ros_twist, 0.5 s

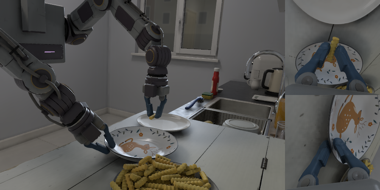R 439 -32 33, 35 57 -74, 39 63 67, 3. L 472 154 84, 0 0 -100, 100 2 0, 9. Camera 796 -464 297, -50 84 -22, 85 52 5

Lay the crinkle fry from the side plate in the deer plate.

right_twist: {linear: {x: 0.000, y: 0.000, z: 0.000}, angular: {x: 0.00, y: 0.00, z: 0.00}}
right_gripper: {position: 0.000}
left_twist: {linear: {x: 0.027, y: -0.152, z: -0.090}, angular: {x: 0.00, y: 0.00, z: 0.00}}
left_gripper: {position: 0.007}
